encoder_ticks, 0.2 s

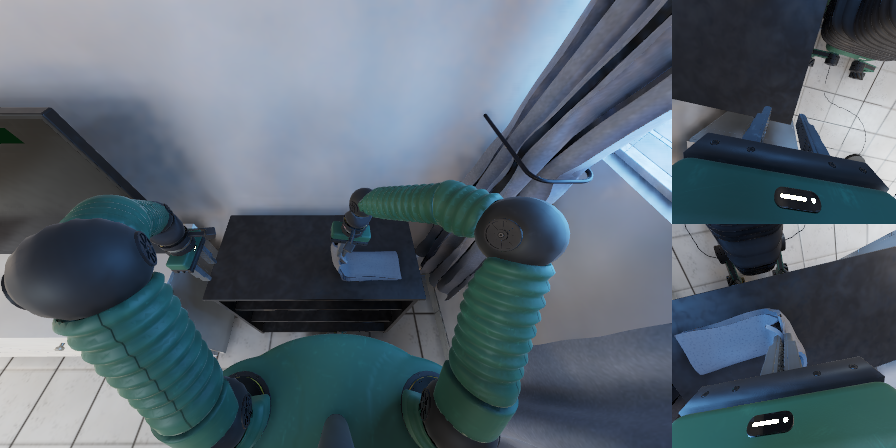R joints 17 36 45 107 -21 44 36, 466 -18 915, 1 19 -98, 1 98 19, 5. L joints 9 20 -25 114 11 48 51, 393 393 943, 0 0 -100, -100 -2 0, 44. Torso joints 608. Base. Head 0 54. Camera 106 2 1585, 58 0 -81, 0 -100 0
2246,2458,2562,3262,1807,2543,2461,5,2152,2280,1766,3346,2175,2593,2626,44,608,0,0,2048,2047,2667

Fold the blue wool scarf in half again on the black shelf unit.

2462,2474,2669,3300,1896,2533,2285,0,2152,2280,1766,3347,2175,2591,2626,44,608,0,0,2048,2048,2667
